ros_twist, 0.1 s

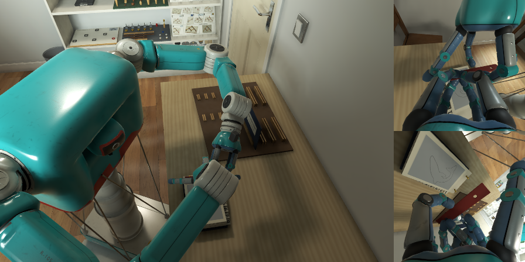R 425 -9 936, -25 49 -84, -33 77 55, 29, tips 0 -21 111, 97 0 108, 0 22 111, -93 0 112. L 459 15 939, 2 -85 -53, -51 -47 72, 0, tips 0 6 121, 6 0 123, 0 -7 122, -7 0 121. Base. Camera 526 -369 1549, -22 64 -74, 94 33 0

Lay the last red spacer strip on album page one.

right_twist: {linear: {x: 0.004, y: 0.001, z: -0.001}, angular: {x: 0.00, y: 0.00, z: 0.00}}
right_gripper: {position: 0.022}
right_thumb: {thumb_x: 0.000, thumb_y: 0.012, thumb_z: 0.000}
right_index: {index_x: 0.000, index_y: 0.000, index_z: 0.000}
right_middle: {middle_x: 0.000, middle_y: -0.015, middle_z: 0.000}
right_ring: {ring_x: 0.000, ring_y: 0.000, ring_z: 0.000}
left_twist: {linear: {x: 0.000, y: 0.000, z: 0.000}, angular: {x: 0.00, y: 0.00, z: 0.00}}
left_gripper: {position: 0.000}
left_thumb: {thumb_x: 0.000, thumb_y: 0.003, thumb_z: 0.010}
left_index: {index_x: -0.001, index_y: 0.000, index_z: -0.011}
left_middle: {middle_x: 0.010, middle_y: 0.002, middle_z: -0.002}
left_ring: {ring_x: 0.000, ring_y: 0.000, ring_z: 0.000}
cmd_vel: {linear: {x: 0.000, y: 0.000}, angular: {z: 0.00}}
